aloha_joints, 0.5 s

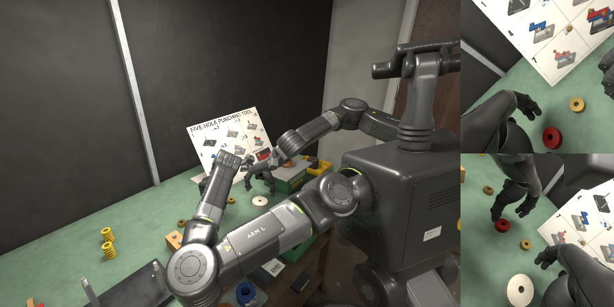R joints 111 -15 -93 94 67 -71 76, 349 255 69, 0 0 -100, 77 64 0, 79, tips 15 0 124, 24 94 125, 6 93 125, -10 41 66, -22 39 60. L joints 141 106 -120 136 63 -82 49, 361 418 60, 0 0 -100, -96 -30 0, 59, tips 15 -10 124, 23 -84 126, 6 -83 126, -10 -40 66, -22 -39 60. Torso joints 205. Base. Camera -298 551 553, 87 -26 -42, -31 -95 -7
[2.462, 1.841, -2.099, 2.376, 1.102, -1.427, 0.856, 0.61, 0.015, -0.010, 0.124, 0.023, -0.084, 0.126, 0.006, -0.083, 0.126, -0.010, -0.040, 0.066, -0.022, -0.039, 0.060, 1.939, -0.265, -1.627, 1.634, 1.163, -1.235, 1.334, 0.82, 0.015, 0.000, 0.124, 0.024, 0.094, 0.125, 0.006, 0.093, 0.125, -0.010, 0.041, 0.066, -0.022, 0.039, 0.060, 0.205, 0.000, 0.000, 0.000]

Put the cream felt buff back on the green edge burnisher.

[2.461, 1.837, -2.100, 2.375, 1.102, -1.427, 0.859, 0.61, 0.015, -0.011, 0.124, 0.023, -0.084, 0.126, 0.006, -0.083, 0.126, -0.010, -0.040, 0.066, -0.021, -0.039, 0.060, 1.906, -0.268, -1.617, 1.634, 1.129, -1.254, 1.328, 0.82, 0.015, 0.000, 0.125, 0.024, 0.093, 0.125, 0.006, 0.093, 0.125, -0.010, 0.041, 0.065, -0.021, 0.039, 0.060, 0.205, 0.000, 0.000, 0.000]
